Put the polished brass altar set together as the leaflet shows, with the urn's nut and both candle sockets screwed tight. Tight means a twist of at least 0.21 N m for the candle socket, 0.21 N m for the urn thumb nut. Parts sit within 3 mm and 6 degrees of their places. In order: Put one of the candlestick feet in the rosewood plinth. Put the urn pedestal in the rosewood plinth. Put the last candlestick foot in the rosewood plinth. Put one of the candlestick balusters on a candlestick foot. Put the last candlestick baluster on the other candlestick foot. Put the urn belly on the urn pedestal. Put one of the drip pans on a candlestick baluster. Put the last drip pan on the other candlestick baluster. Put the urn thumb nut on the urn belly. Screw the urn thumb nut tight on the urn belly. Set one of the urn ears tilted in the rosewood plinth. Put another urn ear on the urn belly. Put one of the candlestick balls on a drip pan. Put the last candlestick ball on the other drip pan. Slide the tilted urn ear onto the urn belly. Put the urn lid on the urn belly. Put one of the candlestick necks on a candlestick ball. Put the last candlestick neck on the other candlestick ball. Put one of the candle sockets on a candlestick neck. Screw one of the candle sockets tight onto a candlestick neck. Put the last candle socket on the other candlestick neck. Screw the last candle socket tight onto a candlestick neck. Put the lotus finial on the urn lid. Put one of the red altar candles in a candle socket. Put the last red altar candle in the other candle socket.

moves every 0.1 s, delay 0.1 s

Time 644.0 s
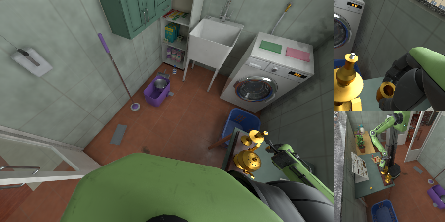C561 R651668280513597519596483522024t515527624i524566625m506565625r490543556e611587202

R502489515504518499500
R504489514504518500500
R505489513503518500500
R506489512503518501500
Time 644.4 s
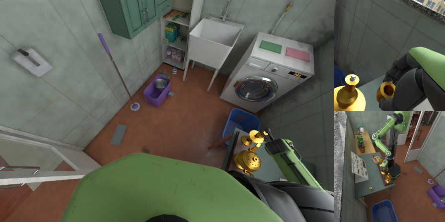C561 R652663286519596520598482495024t515527624i524566625m506565625r490543556e607598208

R507489511503518501500
R507490510502519502500
R505490509502519503500
R504490509502518503500
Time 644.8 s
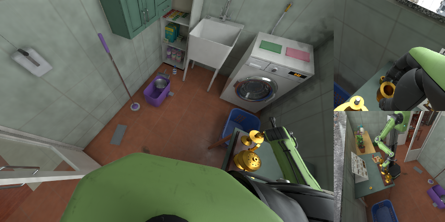C561 R655659291522596518594484468024t515527624i524566625m506565625r490543556e604605218

R503490508501518503500
R501490509501517504500
R499490509501517505500
R497490509501516505500
